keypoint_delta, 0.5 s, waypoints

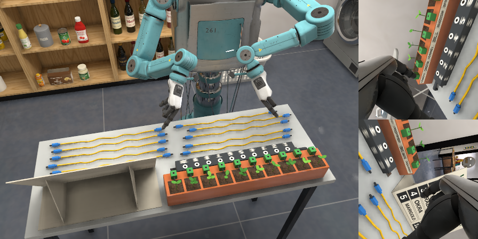R -72 826 808, -57 82 -7, 13 0 -99, 72, tips 15 -12 123, 15 105 124, 6 43 74. L 349 826 862, 57 82 7, -13 0 99, 72, tips 15 12 123, 15 -105 124, 6 -43 75. Base. Camera 987, -1 72 69, 100 1 0

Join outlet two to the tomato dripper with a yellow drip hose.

R498499501501500504502500495t500500500i500500500m500500500 L500499501499500504500500495t500500500i500500500m500500500 B548548538
